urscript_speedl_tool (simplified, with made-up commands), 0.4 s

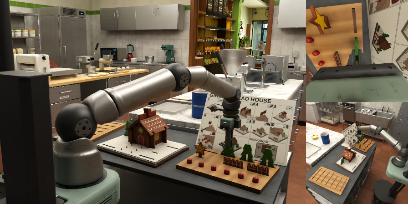R 343 444 1265, 0 100 0, 60 0 80, 8. Base. Camera 525, 0 20 98, 100 -1 0

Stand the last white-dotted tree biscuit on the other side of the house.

speedl(in_tool([0.006, -0.003, -0.077, 0.00, 0.00, 0.00]), a=5)
rq_move(237)
set_base([0.000, 0.000, 0.000])
